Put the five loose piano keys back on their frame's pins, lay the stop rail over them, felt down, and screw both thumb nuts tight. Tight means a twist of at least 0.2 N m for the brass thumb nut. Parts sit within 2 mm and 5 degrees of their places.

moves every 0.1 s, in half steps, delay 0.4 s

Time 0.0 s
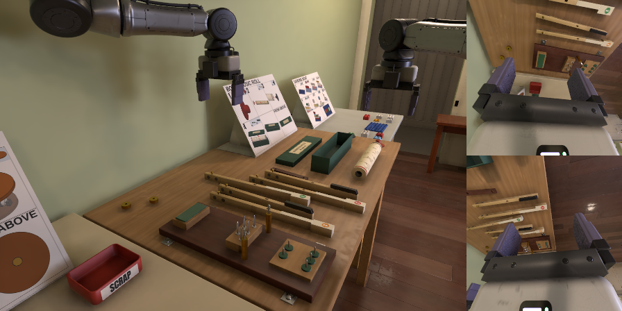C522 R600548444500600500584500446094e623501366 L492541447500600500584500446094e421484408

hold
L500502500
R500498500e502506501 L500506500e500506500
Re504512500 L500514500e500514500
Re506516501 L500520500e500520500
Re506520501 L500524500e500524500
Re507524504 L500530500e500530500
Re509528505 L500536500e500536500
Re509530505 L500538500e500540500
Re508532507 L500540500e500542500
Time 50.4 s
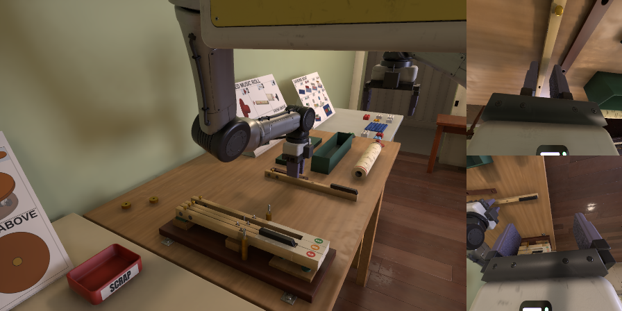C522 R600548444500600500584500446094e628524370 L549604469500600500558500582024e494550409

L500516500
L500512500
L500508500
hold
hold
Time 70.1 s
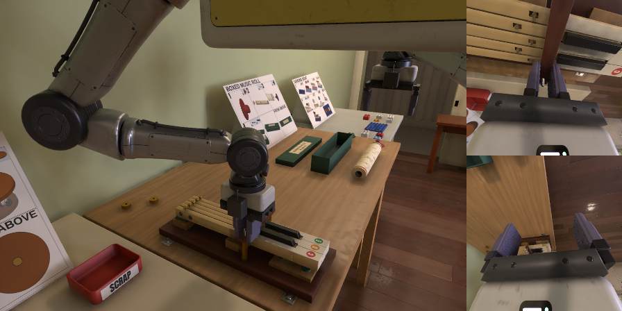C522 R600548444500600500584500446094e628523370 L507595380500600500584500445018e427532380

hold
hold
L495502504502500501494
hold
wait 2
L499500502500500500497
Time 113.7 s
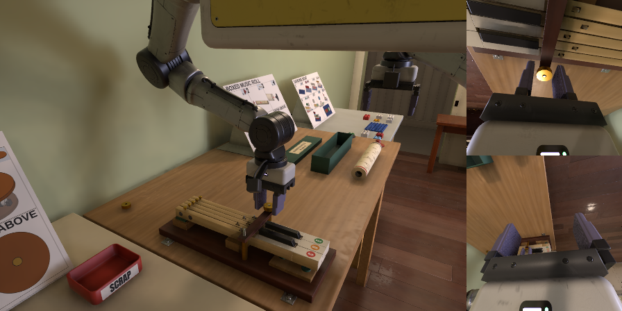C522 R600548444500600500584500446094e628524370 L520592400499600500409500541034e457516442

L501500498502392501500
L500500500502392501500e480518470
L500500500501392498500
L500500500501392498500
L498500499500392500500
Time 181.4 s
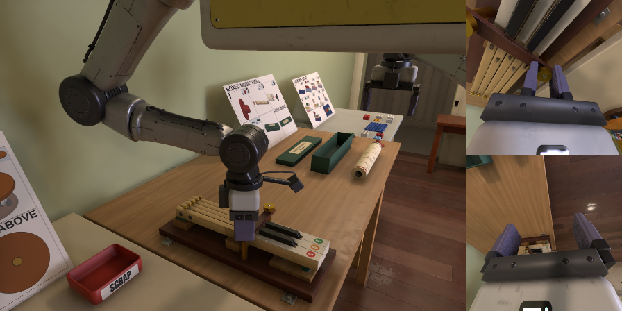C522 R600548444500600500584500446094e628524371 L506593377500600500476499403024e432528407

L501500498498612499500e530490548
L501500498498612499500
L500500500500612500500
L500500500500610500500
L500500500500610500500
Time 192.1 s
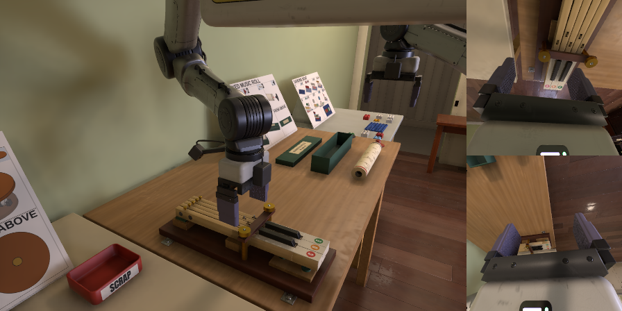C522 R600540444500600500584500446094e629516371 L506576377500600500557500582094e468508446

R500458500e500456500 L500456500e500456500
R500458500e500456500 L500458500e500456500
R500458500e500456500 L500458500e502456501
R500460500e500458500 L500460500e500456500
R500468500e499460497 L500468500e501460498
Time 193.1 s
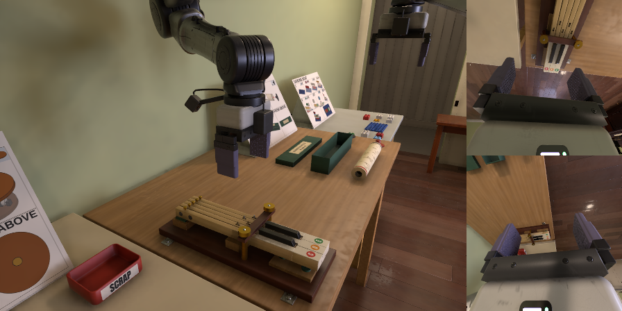C522 R600518444500600500584500446094e628493370 L506554378500600500557500582094e468486446

L500498500
hold
hold
hold
hold
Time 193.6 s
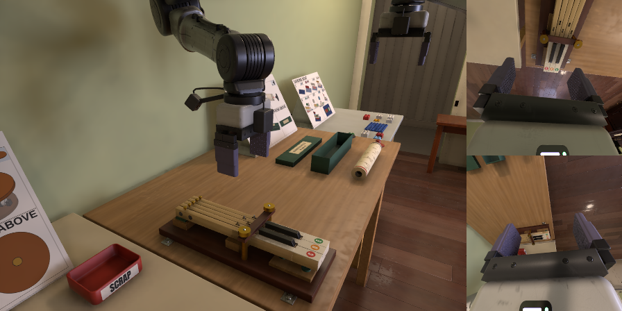C522 R600518444500600500584500446094e628494370 L506554377500600500557500582094e468486446

hold
hold
hold
hold
hold
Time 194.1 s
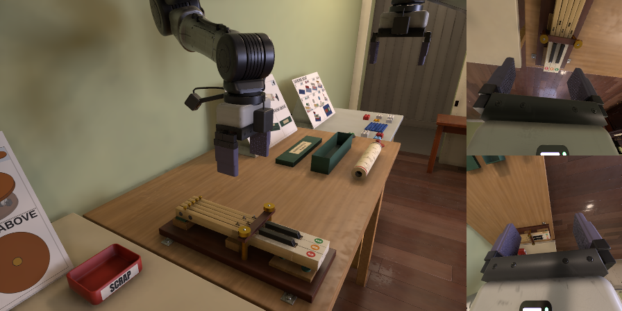C522 R600518444500600500584500446094e628494370 L506554377500600500557500582094e468486446

done
